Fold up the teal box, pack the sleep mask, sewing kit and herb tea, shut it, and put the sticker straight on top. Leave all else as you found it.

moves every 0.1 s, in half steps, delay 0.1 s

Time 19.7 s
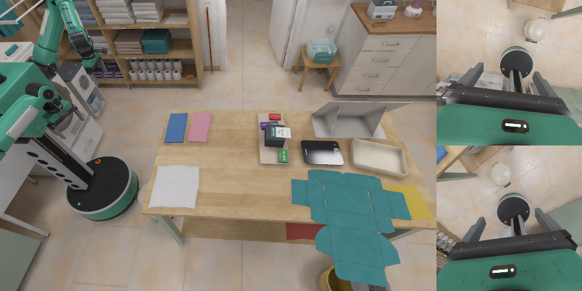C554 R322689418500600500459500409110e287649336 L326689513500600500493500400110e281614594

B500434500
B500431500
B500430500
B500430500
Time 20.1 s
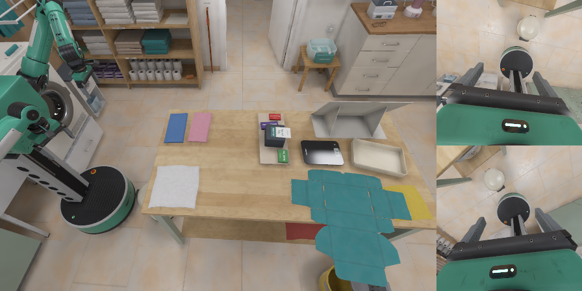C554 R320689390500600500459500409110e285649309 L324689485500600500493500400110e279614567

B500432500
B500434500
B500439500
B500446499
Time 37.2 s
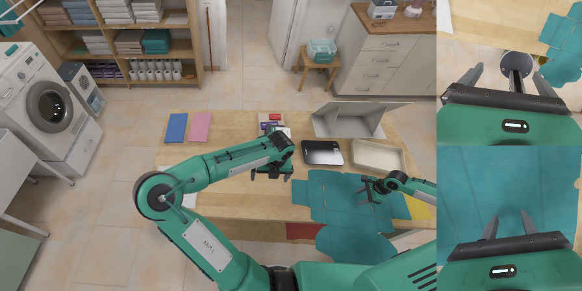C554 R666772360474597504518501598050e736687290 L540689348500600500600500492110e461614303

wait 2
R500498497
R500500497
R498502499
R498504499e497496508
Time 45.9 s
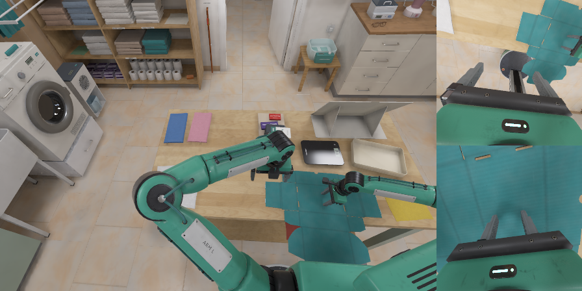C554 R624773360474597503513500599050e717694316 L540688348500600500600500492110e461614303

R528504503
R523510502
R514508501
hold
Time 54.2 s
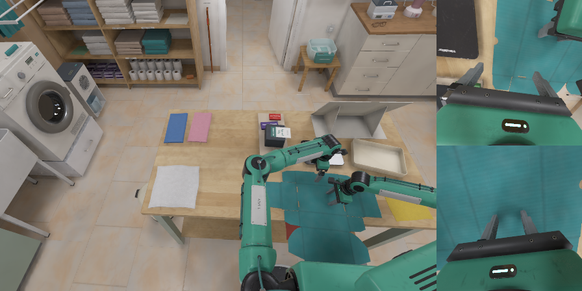C554 R631775361474597503513500599050e720694312 L614754390500600495487495401110e529687357

hold
L498518499
L498538499
L498548499
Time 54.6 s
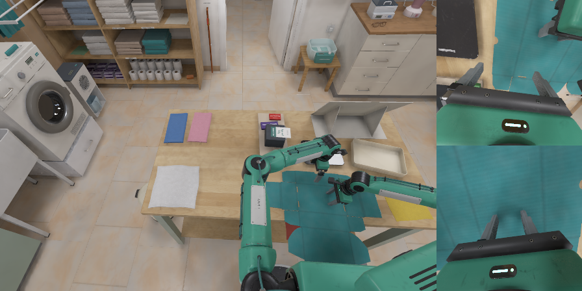C554 R631775361474597503513500599050e720694312 L614756390500600495487495401110e529689357

L498546499
L498546499500500500500
L497546498
L497546498e510520497
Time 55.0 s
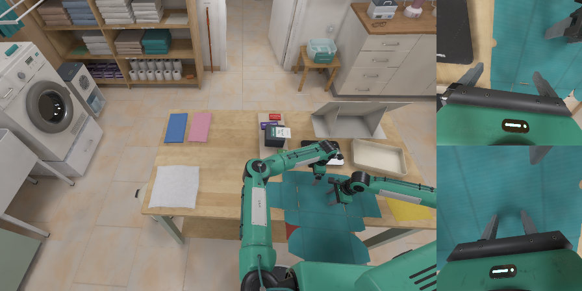C554 R631775361474597503513500599050e720694312 L614765390499600495487495401110e530694356

L498542499
L498526499
hold
hold
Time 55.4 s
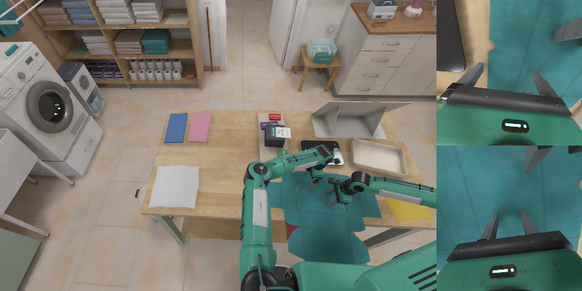C554 R631775361474597503513500599050e720694312 L614774390499600495487495401110e531698355

hold
L500500500
L500502500
L498504499
L497504500
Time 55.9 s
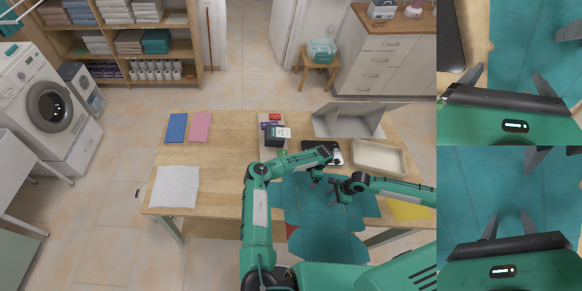C554 R631775361474597503513500599050e720694312 L614774390499600495487495401110e531698355

L498504499
L498504499
L498504499
L498504499
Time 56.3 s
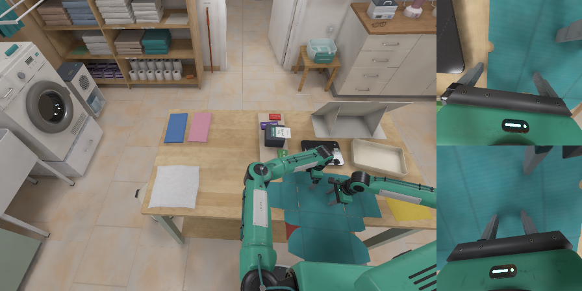C554 R631775361474597503513500599050e720694312 L614775390499600495487495401110e532699355

L498504499
L498504499
L498504499
L500504500
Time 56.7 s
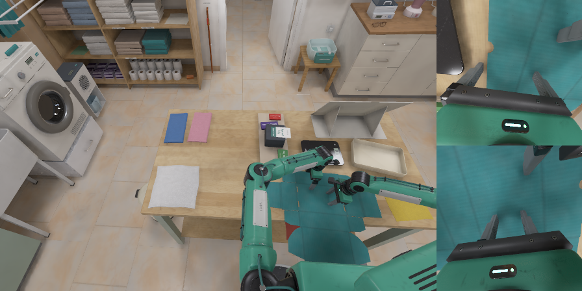C554 R631775361474597503513500599050e720694312 L614776390499600495487495401110e532699355

L498498499
L498498499
hold
hold
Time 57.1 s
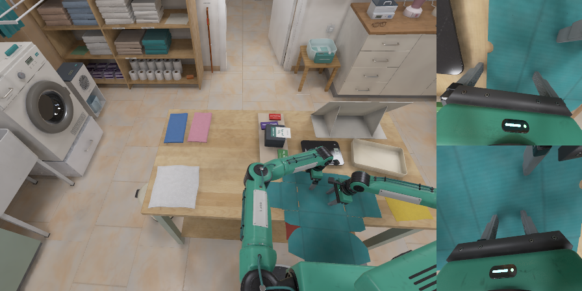C554 R631775361474597503513500599050e720694312 L614776390499600495487495401110e532699355

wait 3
L498500499
L500500497
hold
hold
L497500498
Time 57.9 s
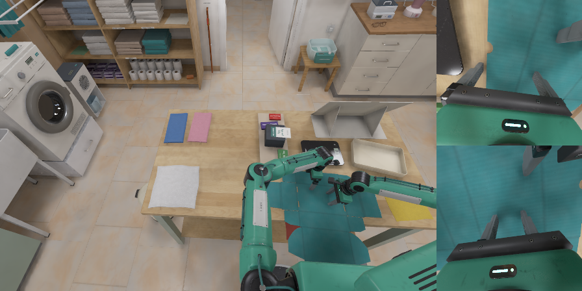C554 R631775361474597503513500599050e720694312 L614776390499600495487495401110e532699355

L498500496
L498500496
L497500500
hold
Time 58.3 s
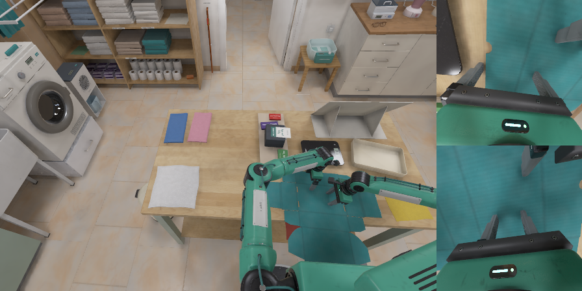C554 R631775361474597503513500599050e720694312 L614776389499600495487495401110e531699355

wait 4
L498500499
hold
L500498497
L498498496
hold
L498500496
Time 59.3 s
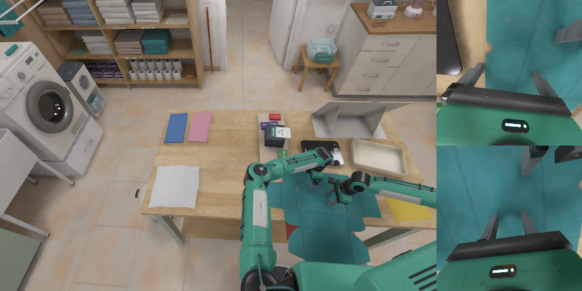C554 R631775361474597503513500599050e720694312 L614776389499600495487495401110e531699355

hold
hold
hold
L497500498
L498500496
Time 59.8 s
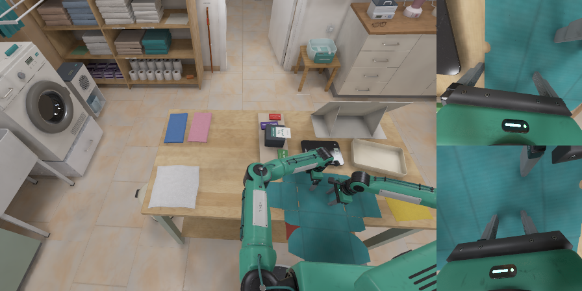C554 R631775361474597503513500599050e720694312 L614776389499600495487495401110e531699355

L498500496
L498500496
L498500496
L498500496
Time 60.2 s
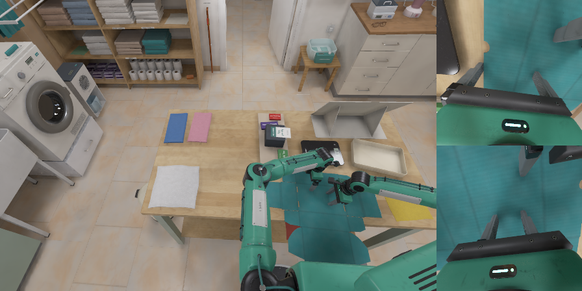C554 R631775361474597503513500599050e720694312 L614776388499600495487495401110e531699355

L498498499
hold
hold
L498500499
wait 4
L498500496
hold
hold
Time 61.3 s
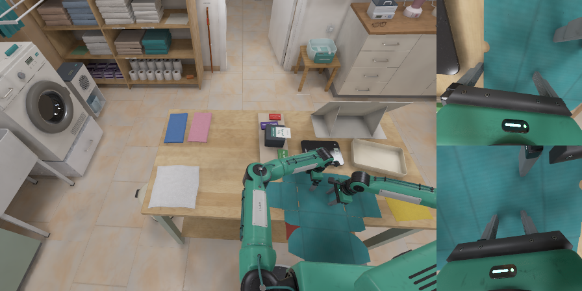C554 R631775361474597503513500599050e720694312 L614776388499600495487495401110e530699355

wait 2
L498498499
L498496496
L498494496
L498494496
L498494496
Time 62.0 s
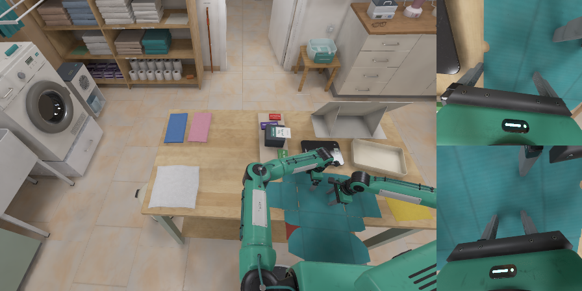C554 R631775361474597503513500599050e720694312 L614775388499600495487495401110e530699355

L498492496
L498492496
L498490496
L498490496
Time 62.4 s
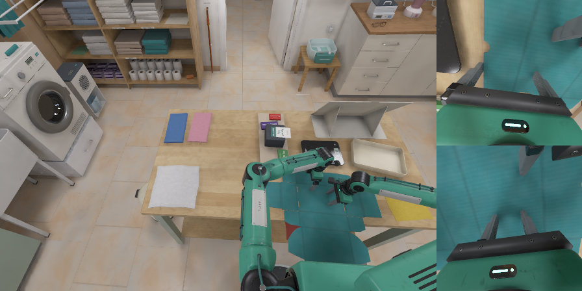C554 R631775361474597503513500599050e720694312 L614774388499600495487495401110e530699355

L498488496
L498488496
L498488496
L498488499
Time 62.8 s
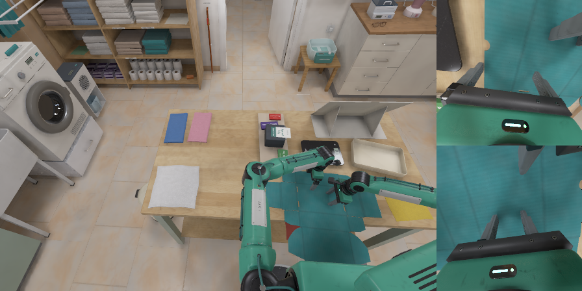C554 R631775361474597503513500599050e720694312 L613772387499600495487495401110e529697355

L500488497
L498488496
L498488496
L498488493
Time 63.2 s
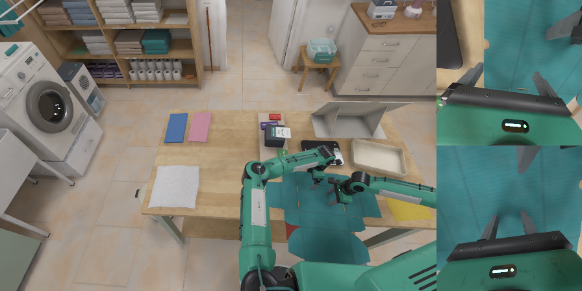C554 R631775361474597503513500599050e720694312 L613770387499600495487495401110e529696356

L499488492
L497488490
L496488492
L496488492
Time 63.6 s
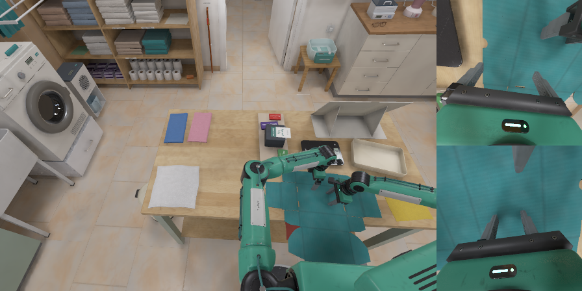C554 R631775361474597503513500599050e720694312 L613768385499600495487495401110e528695356

L497488490
L497488490
L499488492
L499492494
